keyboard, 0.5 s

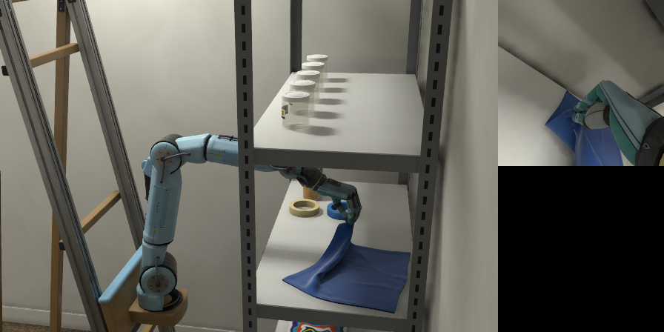R 286 755 1604, 31 95 -8, 92 -32 -23, 0, tips 15 36 126, 21 52 126, 4 49 126, -12 47 122, -28 49 110. Camera 1815, -1 34 94, 100 2 0

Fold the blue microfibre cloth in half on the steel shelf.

> d2 r1
